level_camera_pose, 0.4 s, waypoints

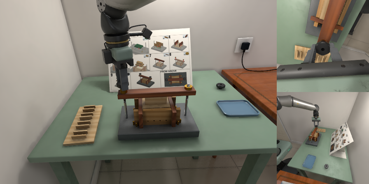R -64 223 444, 0 100 0, 39 0 -92, 35. Base. Camera 1156, -3 50 87, 100 6 0
R484556361500600500539500408035 B500500500

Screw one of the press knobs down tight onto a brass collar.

R484556361500600501476501403031
